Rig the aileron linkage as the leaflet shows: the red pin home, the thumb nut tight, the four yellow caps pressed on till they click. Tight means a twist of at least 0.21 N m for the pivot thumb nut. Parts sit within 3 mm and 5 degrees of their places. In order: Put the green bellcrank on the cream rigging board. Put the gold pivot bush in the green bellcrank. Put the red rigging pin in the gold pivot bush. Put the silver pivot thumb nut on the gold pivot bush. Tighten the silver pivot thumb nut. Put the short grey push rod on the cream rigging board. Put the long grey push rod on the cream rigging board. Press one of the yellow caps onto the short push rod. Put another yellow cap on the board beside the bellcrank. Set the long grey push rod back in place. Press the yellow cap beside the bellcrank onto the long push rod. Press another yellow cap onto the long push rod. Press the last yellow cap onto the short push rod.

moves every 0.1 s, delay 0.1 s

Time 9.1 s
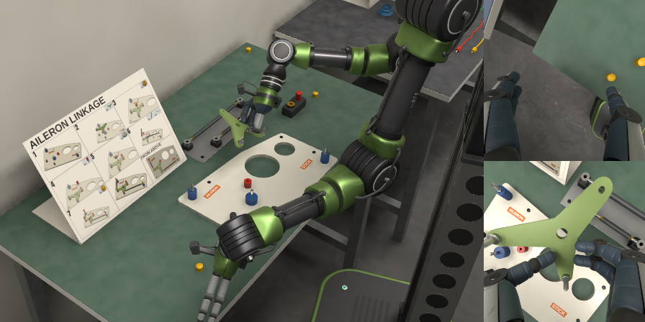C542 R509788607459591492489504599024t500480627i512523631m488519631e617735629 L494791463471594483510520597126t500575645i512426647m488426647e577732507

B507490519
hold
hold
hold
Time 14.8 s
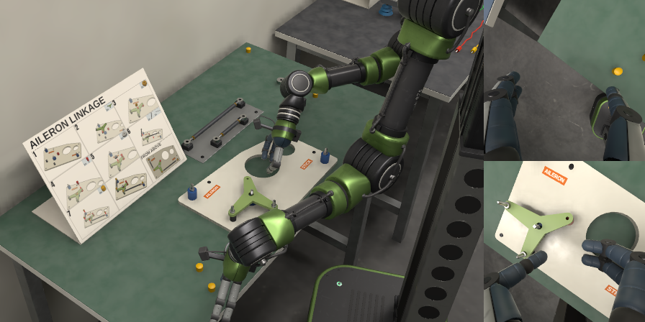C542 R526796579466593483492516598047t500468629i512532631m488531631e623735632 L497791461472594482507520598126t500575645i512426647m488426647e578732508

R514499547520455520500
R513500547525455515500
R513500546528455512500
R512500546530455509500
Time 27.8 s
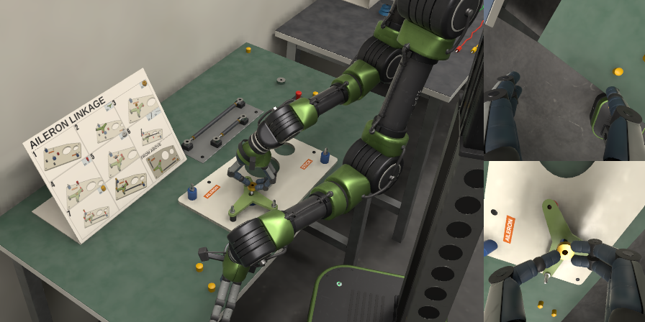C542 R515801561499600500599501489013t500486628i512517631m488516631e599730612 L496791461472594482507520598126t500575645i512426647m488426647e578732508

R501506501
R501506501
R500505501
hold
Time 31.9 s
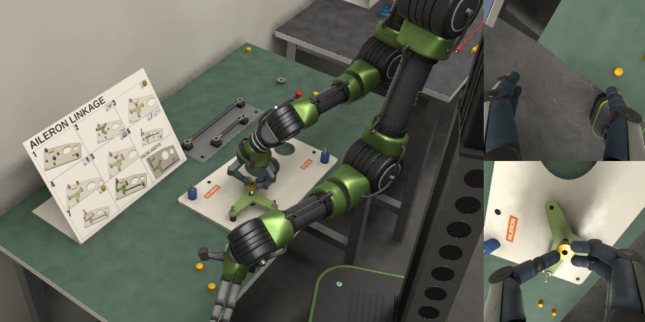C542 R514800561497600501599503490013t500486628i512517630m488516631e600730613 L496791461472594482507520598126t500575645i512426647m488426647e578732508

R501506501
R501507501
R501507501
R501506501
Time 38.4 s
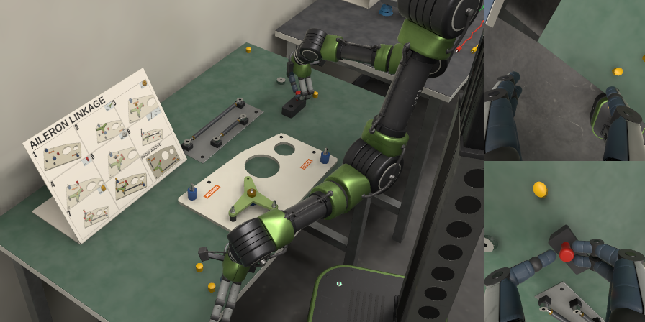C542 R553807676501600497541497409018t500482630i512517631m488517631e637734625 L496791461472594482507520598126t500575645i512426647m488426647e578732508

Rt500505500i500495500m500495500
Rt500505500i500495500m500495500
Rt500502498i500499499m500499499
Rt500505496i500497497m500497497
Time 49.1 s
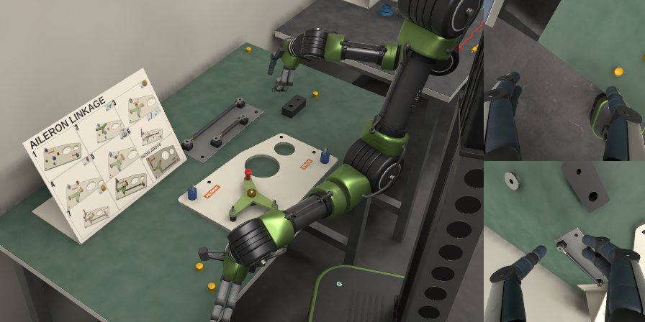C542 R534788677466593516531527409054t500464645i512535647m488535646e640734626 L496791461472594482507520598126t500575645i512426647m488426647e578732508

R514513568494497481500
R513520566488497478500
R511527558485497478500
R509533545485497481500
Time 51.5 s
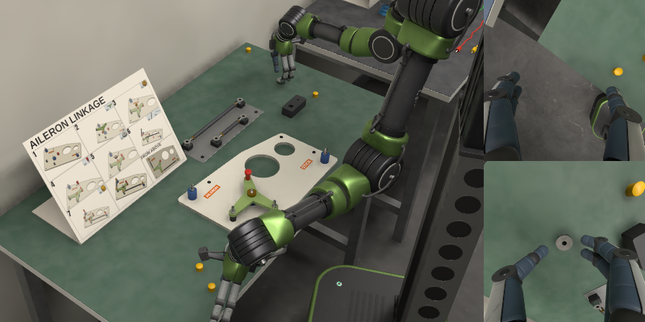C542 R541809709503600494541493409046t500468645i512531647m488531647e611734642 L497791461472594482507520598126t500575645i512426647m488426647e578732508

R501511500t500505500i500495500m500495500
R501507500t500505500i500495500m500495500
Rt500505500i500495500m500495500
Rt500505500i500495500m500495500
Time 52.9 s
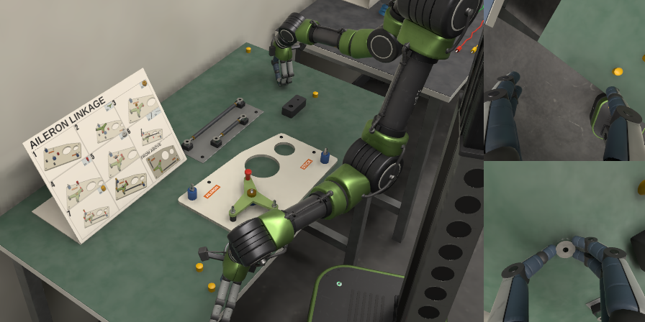C542 R541813709503600494541493409022t500480645i512519647m488519646e611734642 L496791461472594482507520598126t500575645i512426647m488426647e578732508

R500471491506496506500
R499459479512494512500
R498454464517491517500
R496457450519489521500
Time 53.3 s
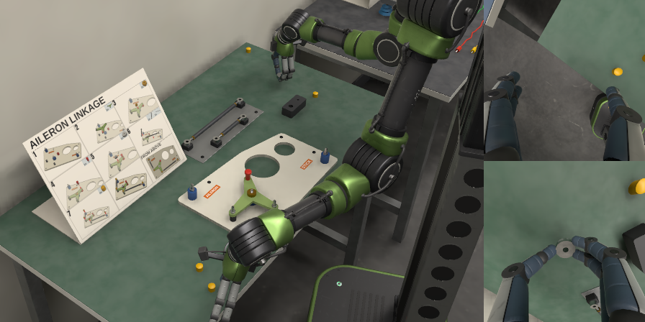C542 R541803705494600503545505411022t500480645i512519647m488519646e622735633 L496791461472594482507520598126t500575645i512426647m488426647e578732508

R493465440517486521500
R491474433513484519500
R489482431508483514500
R488488429503482508500
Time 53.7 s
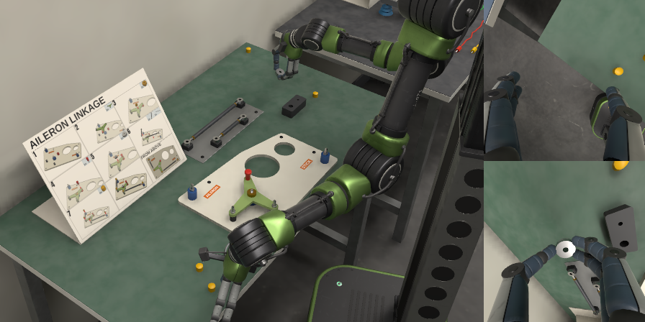C542 R538791685470594519554533423022t500480645i512519647m488519646e642733623 L497791461472594482507520598126t500575645i512426647m488426647e578732508

R487492429500481503500
R488495429499480501500
R488497429498479501500
R488499428498479501500
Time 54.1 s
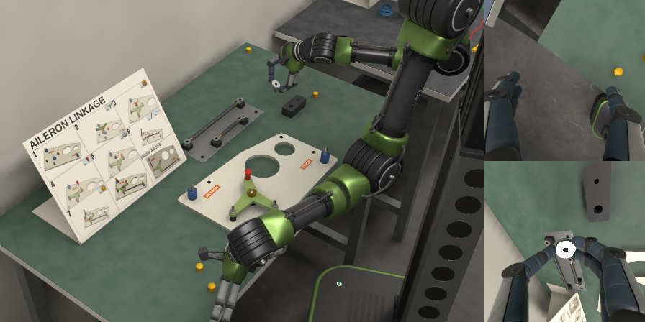C542 R533789661463592513568537437022t500480645i512519647m488519646e650731628 L496791461472594482507520598126t500575645i512426647m488426647e578732508

R487500427498478500500
R487501427499478500500
R487501428499478500500
R488500428499479501500
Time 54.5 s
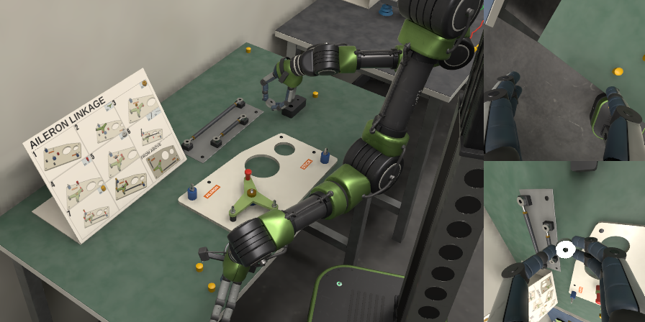C542 R528788636461592503582536455022t500480645i512519647m488519646e649732635 L497791461472594482507520598126t500575645i512426647m488426647e578732508

R488500428498479501500
R488500428498479501500
R487500428499479500500
R488500427499480499500
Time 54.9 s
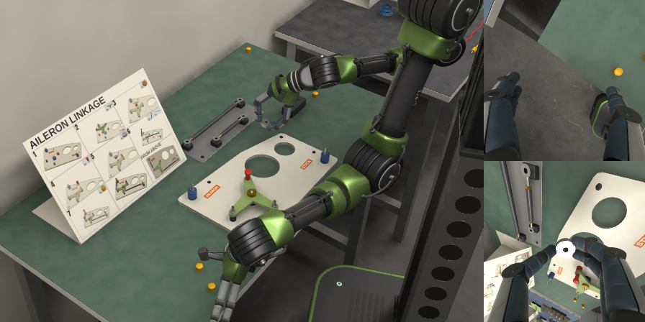C542 R524788612460591493590537476022t500480645i512519647m488519646e642733638 L496791461472594482507520598126t500575645i512426647m488426647e578732508

R487500427501481495500
R486500427503483488500
R485501427506484481500
R484503427509485475500
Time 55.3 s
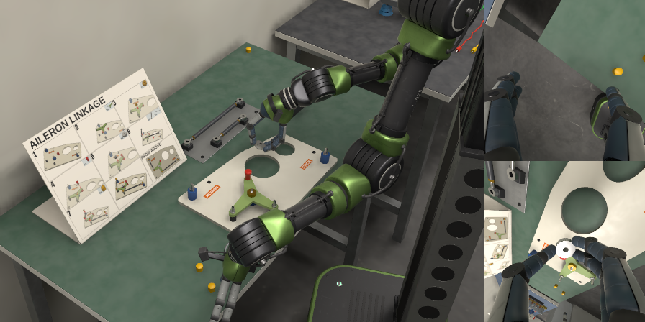C542 R520789590467594488594532494022t500480645i512519647m488519646e631735636 L497791461472594482507520598126t500575645i512426647m488426647e578732508

R486508433511486474500
R488514443511489476500
R493518460508492482500
R497518478505495490500
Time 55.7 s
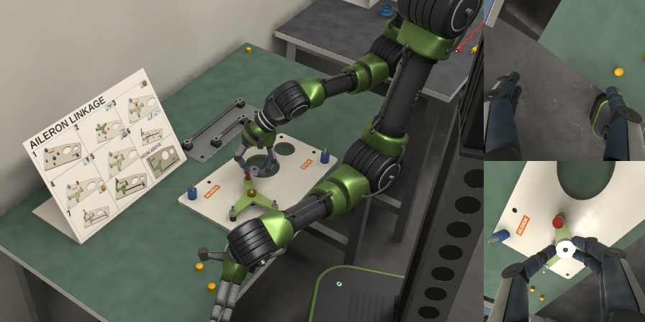C542 R515793565500600498599501513022t500480645i512519647m488519646e602731616 L496791461472594482507520598126t500575645i512426647m488426647e578732508

R501514492
R502507499500499499500
hold
hold
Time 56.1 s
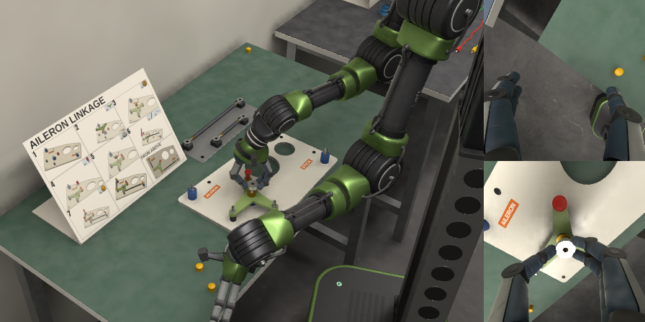C542 R515798561506600501598494516022t500480645i512519647m488519646e599730614 L497791461472594482507520598126t500575645i512426647m488426647e578732508

hold
hold
hold
R501499501
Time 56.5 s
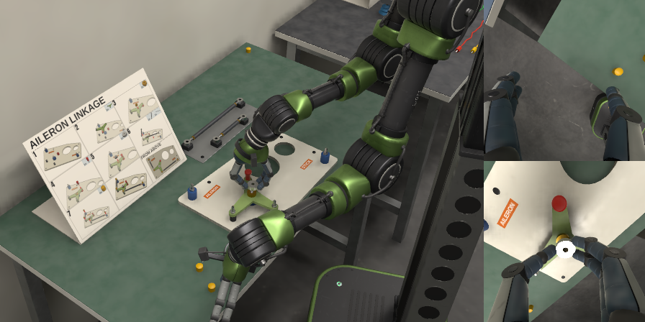C542 R515798561506600501598494516022t500480645i512519647m488519646e598730614 L496791461472594482507520598126t500575645i512426647m488426647e578732508

R501499501
hold
hold
hold
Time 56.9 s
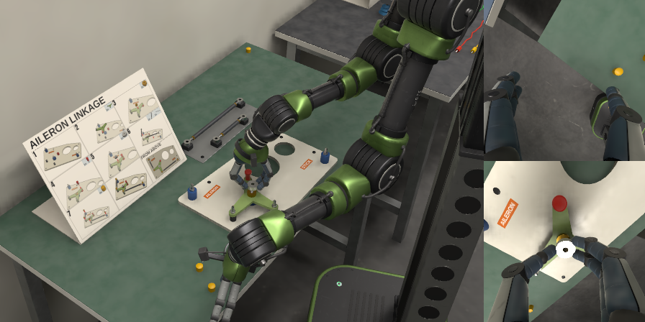C542 R515798561506600501598494516022t500480645i512519647m488519646e598730614 L496791461472594482507520598126t500575645i512426647m488426647e578732508

R500499501
R500500501500500499500
R500502501500500498500
R500504501
R501505501
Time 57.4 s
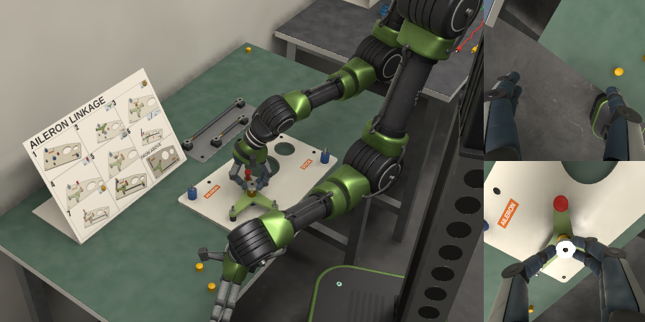C542 R514798561507600501598493516022t500480645i512519647m488519646e597730613 L496791461472594482507520598126t500575645i512426647m488426647e578732508

R501505501
R501504501
hold
R501501501
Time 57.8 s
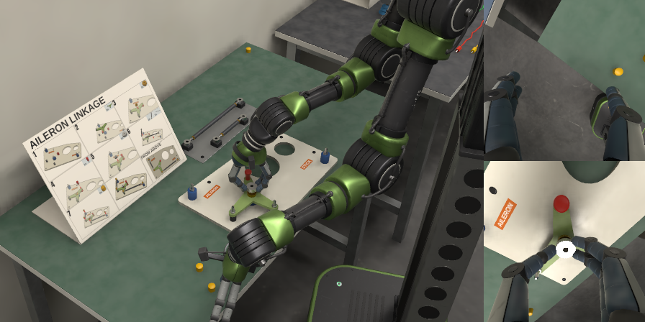C542 R514800561508600501598492516022t500481645i512519647m488519646e597729613 L496791461472594482507520598126t500575645i512426647m488426647e578732508

hold
hold
R501500501500504500500t500513496i500487496m500488496
R501500501500510500500t500514495i500486495m500487495
R501499501500520500500
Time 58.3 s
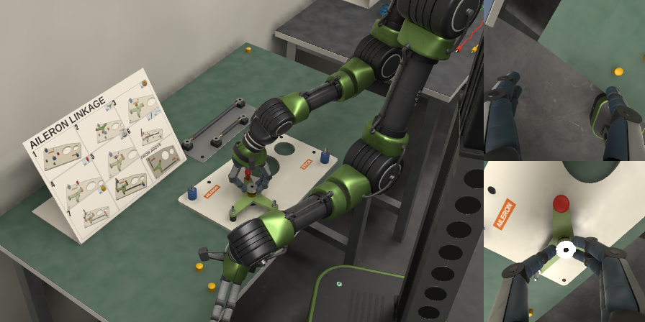C542 R514800561508600501599492514021t500481645i512519647m488519646e597729613 L496791461472594482507520598126t500575645i512426647m488426647e578732508

R502499501500531500500
R502499502500546500500
R502499502500558499500
R502499502500566498500
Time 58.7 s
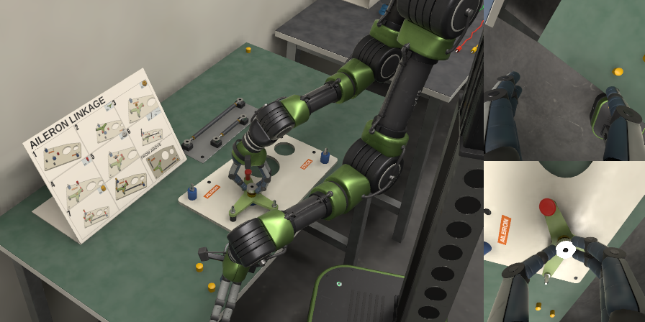C542 R514800561508600497596491474021t500481645i512519646m488518646e594728609 L496791461472594482507520598126t500575645i512426647m488426647e578732508

R502499502499570498500t500515495m500488496
R503499501500571499500
R503499501500571499500
R503499500500570499500
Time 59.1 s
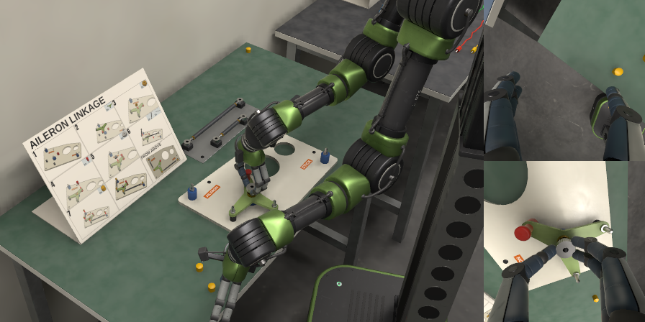C542 R514801562504599490547489412021t500480645i512519646m488518646e586722603 L496791461472594482507520598126t500575645i512426647m488426647e578732508

R503499500500570499500
R503499500500570499500
R503499499500571499500
R503499499499571499500
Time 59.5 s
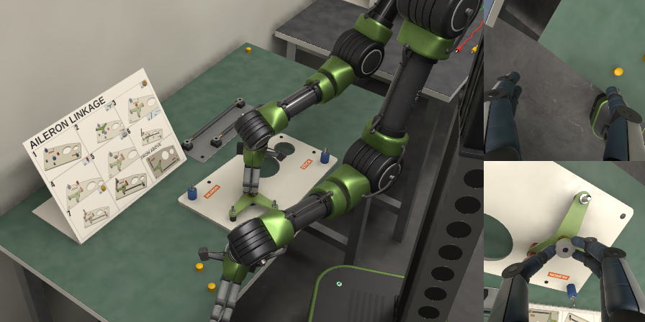C542 R515801562496599490467489406021t500480645i512518646m488518646e577716599 L496791461472594482507520598126t500575645i512426647m488426647e578732508

R502499499499571499500
R502499498499570499500
R501499498499570500500
R501499498499571500500
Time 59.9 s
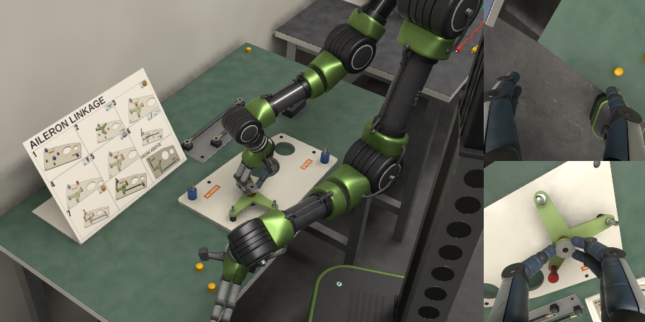C542 R515801562490599497408489461021t500480645i512518646m488518646e574715601 L497791461472594482507520598126t500575645i512426647m488426647e578732508

R500499498498571500500
R500499498498571500500
R499499499498571501500
R499499499499571501500t500514495i500488496m500489496
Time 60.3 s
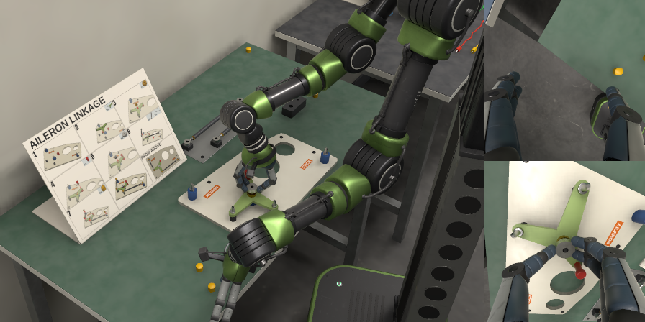C542 R515801561491599506410489542021t500480645i512518646m488518646e578720607 L497791461472594482507520598126t500575645i512426647m488426647e578732508

R499499499499571501500
R499499500498571501500
R499499500498571502500
R499499501499571502500
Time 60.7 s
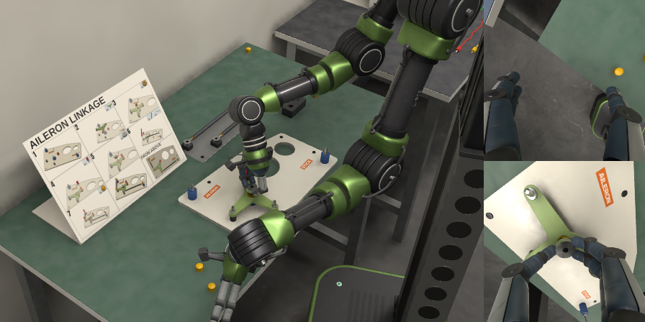C542 R515801561498599511471489595021t500480645i512518646m488518646e587726612 L496791461472594483507520598126t500575645i512426647m488426647e578732508

R499499501499571502500
R499500502499570502500
R499500502499566502500
R499499501499548502500
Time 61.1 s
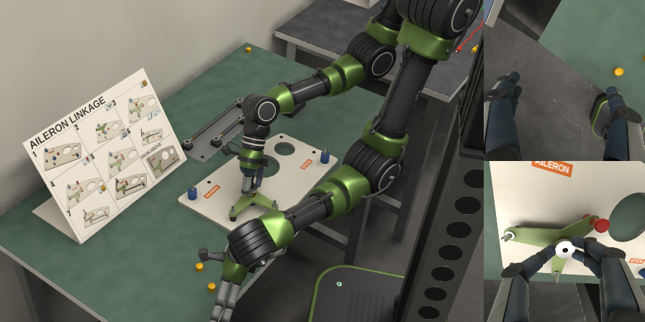C542 R515801561506599510542488590021t500480645i512518646m488518646e593728614 L496791461472594483507520598126t500575645i512426647m488426647e578732508

hold
R500499500500509501500
hold
hold
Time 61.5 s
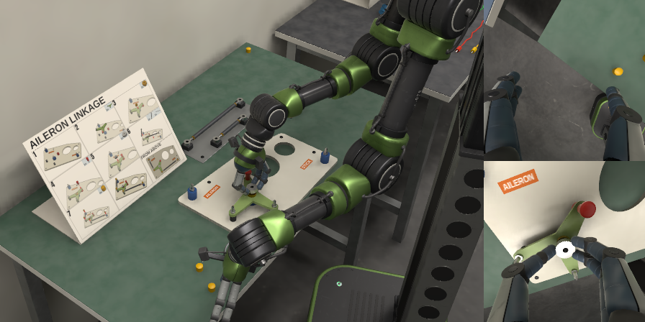C542 R514801561508599506575490565021t500480645i512518646m488518646e596729614 L497791461472594482507520598126t500575645i512426647m488426647e578732508

R501499501
R501499501500498500500t500508498i500493498m500494498
R501499501500495500500t500501500i500499500m500499500
R501500501500487500500t500499500i500501500m500501500
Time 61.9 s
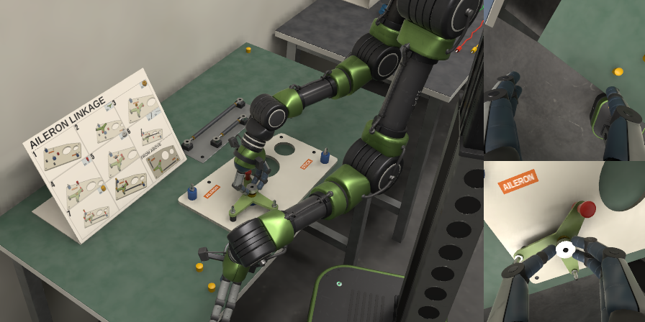C542 R514801561508599507574490567022t500480645i512519647m488519646e596729614 L496791461472594482507520598126t500575645i512426647m488426647e578732508

R501500501500477500500t500497500i500502500m500502500
R501500501500463500500t500496500i500503500m500503500
R502500500500447500500i500503500m500503500
R502500499500435500500i500504500m500503500
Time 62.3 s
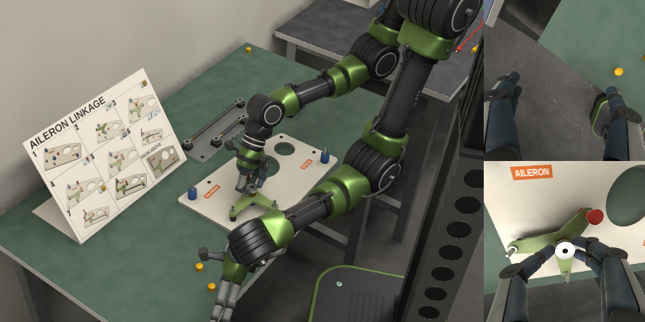C542 R514801561505599510543489589029t500476645i512522647m488522646e593728614 L496791461472594482507520598126t500575645i512426647m488426647e578732508

R502500499499429500500t500499500m500503500
R501500499499426500500t500499500
R502499500499426500500t500499500
R502499500499426499500t500499500
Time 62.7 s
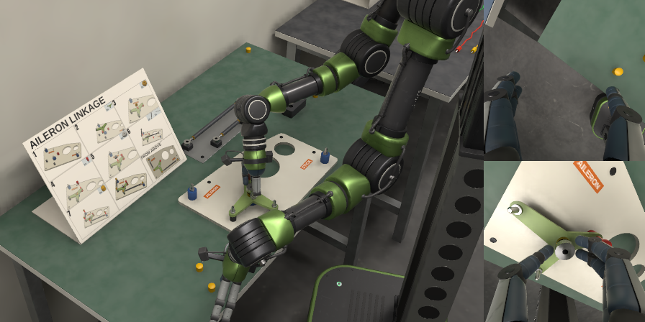C542 R514801561496599511471489595033t500475645i512525647m488525647e587726612 L496791461472594482507520598126t500575645i512426647m488426647e578732508

R502499501500426499500
R502499501500426499500
R502498502500426499500
R503498502500426499500
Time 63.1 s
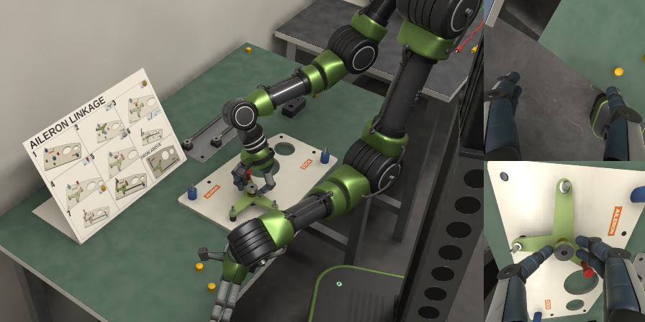C542 R514801561489599503405489528034t500474645i512525647m488525647e576718605 L496791461472594482507520598126t500575645i512426647m488426647e578732508

R503498502501426499500
R502499502501426500500
R501499502501426500500
R501499502501426500500
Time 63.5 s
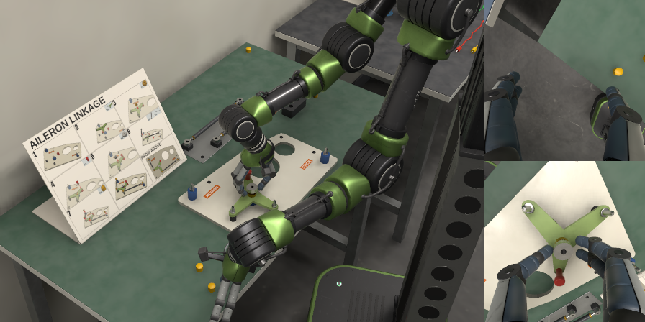C542 R514801561491599493417489445034t500474645i512525647m488525647e574714600 L496791461472594482507520598126t500575645i512426647m488426647e578732508

R501498502501426500500
R501499502501426501500
R501499502501426501500
R500499501501426501500
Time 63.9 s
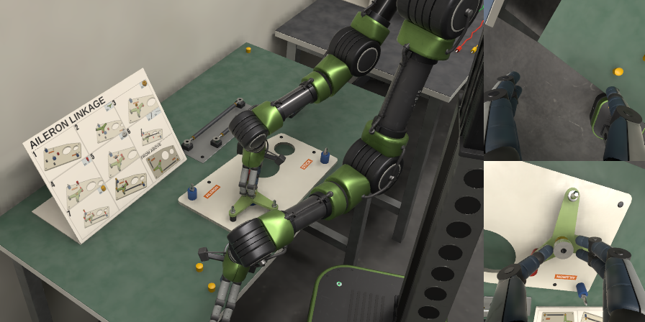C542 R514801561499599489490489401034t500474645i512525647m488525647e580718599 L496791461472594482507520598126t500575645i512426647m488426647e578732508

R500499501500426501500
R500500500500426501500
R500500501500426501500
R500499500500426501500
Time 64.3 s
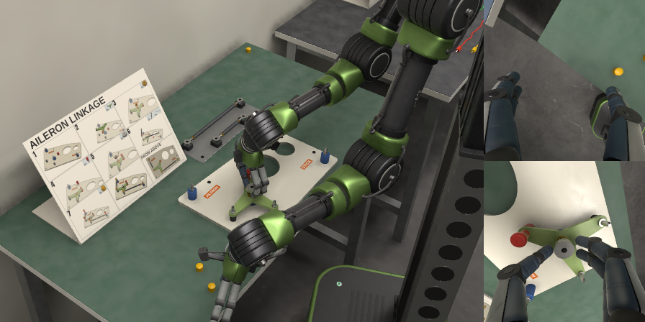C542 R514801561508599491561488422034t500474645i512525647m488525647e586723603 L496791461472594482507520598126t500575645i512426647m488426647e578732508

R500499500499426501500
R500499500499428501500
R500500500499431502500
R500499499498438502500
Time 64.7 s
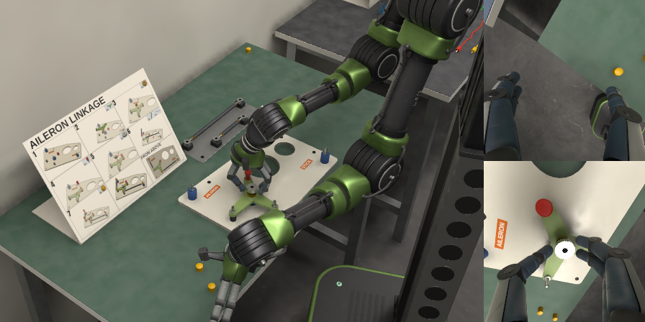C542 R514801561512599502599488506034t500474645i512525647m488525647e595728611 L496791461472594482507520598126t500575645i512426647m488426647e578732508

R499499499498458502500
hold
hold
hold
